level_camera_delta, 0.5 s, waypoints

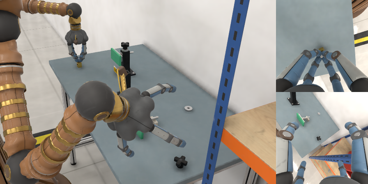R 46 521 706, 45 64 63, 72 15 -67, 195, tips 0 -110 179, 109 0 179, 0 109 179, -109 0 179. L -333 770 1649, 0 100 0, -60 0 -80, 6, tips 0 12 181, 14 0 180, 0 -14 180, -13 0 180. Base. Camera 826, 1 52 86, 100 -2 0

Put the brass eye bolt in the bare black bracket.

R500500500500500500500 L509456491499500499494t500474483i466500475m500536474r534500475 B500500500
